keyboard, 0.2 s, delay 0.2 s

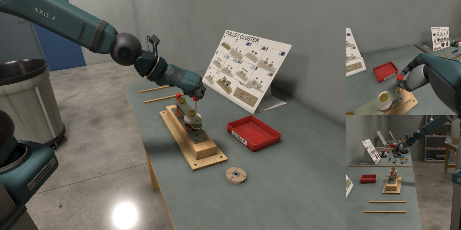R 46 290 592, 31 81 50, 85 0 -52, 5, tips 15 33 124, 16 60 125, 7 45 62. Base. Camera 505, -3 51 86, 100 7 0

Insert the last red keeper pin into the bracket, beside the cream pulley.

> d1 f9 w6 i1 l1 x5
